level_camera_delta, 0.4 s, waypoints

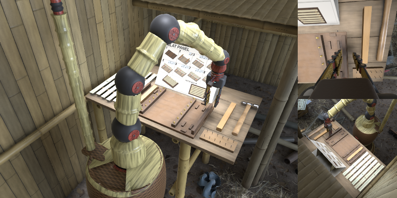R 336 823 1042, -2 100 0, 83 1 -55, 38. Base. Camera 1713, -1 61 80, 100 2 0

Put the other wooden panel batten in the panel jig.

R581519475500499498500 B500500500
